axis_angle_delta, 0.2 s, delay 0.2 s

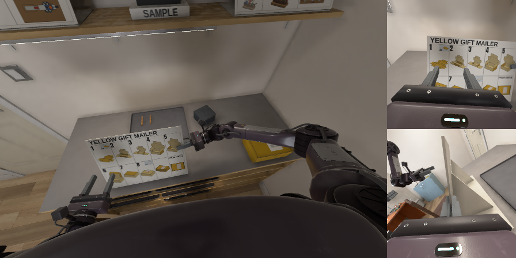R 437 16 968, -15 97 -19, 88 4 -48, 3. L 314 320 1028, 97 -6 -23, -6 -100 0, 60. Base. Head -9 54. Camera 126 -9 1551, 57 -9 -81, -15 -99 0

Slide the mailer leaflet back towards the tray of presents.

right position: 0.4 -5.5 -0.1; rotation: -0.41 -0.90 0.15 0.3; gripper: 0.1
left position: 0.0 0.0 0.0
base: 0.0 0.0 0.0
